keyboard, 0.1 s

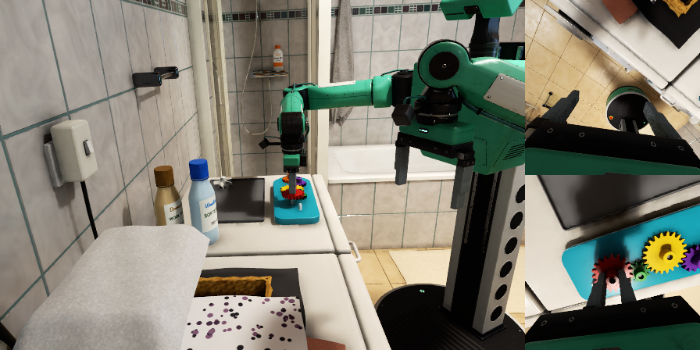R 76 451 1088, 0 100 0, 14 0 99, 21. L 275 257 592, 0 100 0, -43 0 90, 110. Camera 533, -2 35 94, 100 4 0

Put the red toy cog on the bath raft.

R> d1 f2 x21
